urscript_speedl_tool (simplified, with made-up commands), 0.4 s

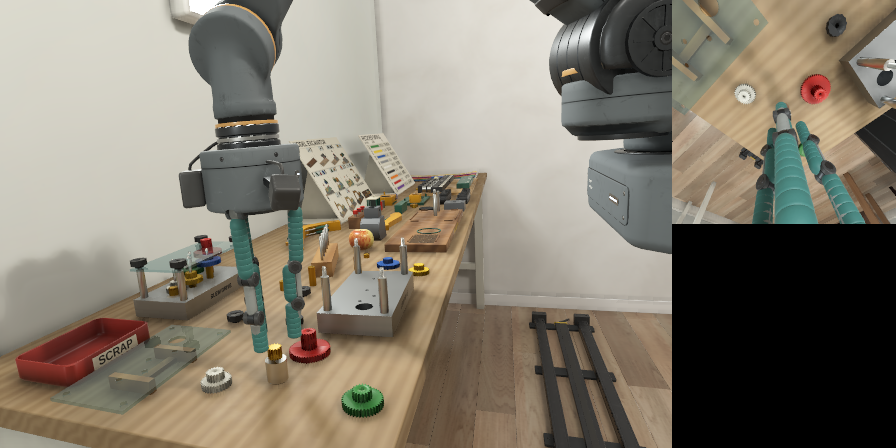R -89 200 460, 0 100 0, 34 0 94, 34. Base. Camera 1062, -2 19 98, 100 8 0

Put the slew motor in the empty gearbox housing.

speedl(in_tool([-0.001, -0.002, 0.012, 0.00, 0.00, 0.00]), a=5)
rq_move(188)
set_base([0.000, 0.000, 0.000])
